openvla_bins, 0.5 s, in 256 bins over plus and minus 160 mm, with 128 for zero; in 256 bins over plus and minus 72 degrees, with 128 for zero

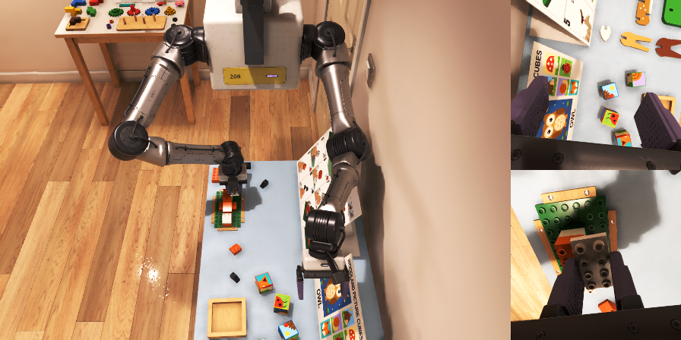R -76 63 1487, 3 64 77, 100 -7 2, 31. L 163 297 1017, 2 96 28, -100 1 2, 94. Base. Camera 1285, -2 -64 -77

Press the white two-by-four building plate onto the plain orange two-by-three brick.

111 133 131 128 130 132 1 128 128 128 128 128 128 255 128 128 128
